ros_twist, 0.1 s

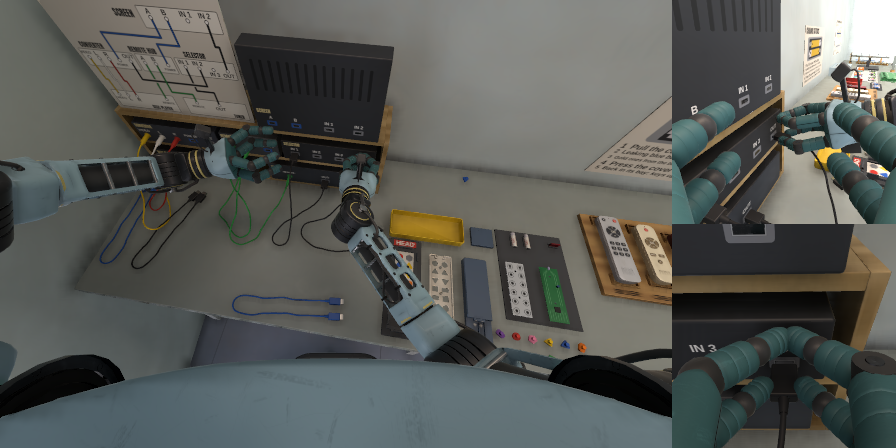R 598 -62 958, 95 -14 -28, -15 -99 -1, 0, tips 19 -3 130, 19 7 131, -19 14 130, -19 -15 131. L 552 142 1052, 24 -97 4, -97 -24 0, 59, tips 19 38 131, 19 -38 131, -19 -38 131, -19 38 131. Base. Head 0 60. Camera 117 2 1491, 50 0 -87, 0 -100 0

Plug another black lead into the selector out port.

right_twist: {linear: {x: 0.005, y: 0.001, z: 0.000}, angular: {x: -0.04, y: -0.09, z: 0.00}}
right_gripper: {position: 0.000}
right_thumb: {thumb_x: 0.000, thumb_y: 0.000, thumb_z: 0.000}
right_index: {index_x: 0.000, index_y: 0.000, index_z: 0.000}
right_middle: {middle_x: 0.000, middle_y: 0.000, middle_z: 0.000}
right_ring: {ring_x: 0.000, ring_y: 0.000, ring_z: 0.000}
left_twist: {linear: {x: 0.000, y: 0.000, z: 0.000}, angular: {x: 0.00, y: 0.00, z: 0.00}}
left_gripper: {position: 0.060}
left_thumb: {thumb_x: 0.000, thumb_y: 0.000, thumb_z: 0.000}
left_index: {index_x: 0.000, index_y: 0.000, index_z: 0.000}
left_middle: {middle_x: 0.000, middle_y: 0.000, middle_z: 0.000}
left_ring: {ring_x: 0.000, ring_y: 0.000, ring_z: 0.000}
cmd_vel: {linear: {x: 0.000, y: 0.000}, angular: {z: 0.00}}
head: {pan: 0.00, tilt: 0.00}
